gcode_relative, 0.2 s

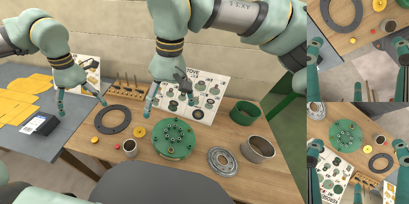R 384 38 370, -1 0 -100, 0 100 0, 142, tips 0 -82 147, 71 41 147, -71 41 147. L 380 344 306, -1 -1 -100, 0 -100 1, 142, tips 0 82 147, 71 -41 147, -71 -41 147. Base. Camera 107 19 641, 68 14 -72, 20 -98 0

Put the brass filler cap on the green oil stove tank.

T1 G91 G1 X-0.7 Y0.0 Z0.3
T2 G91 G1 X-0.7 Y0.1 Z0.3
M100 (base) 13.1 1.1 4.5
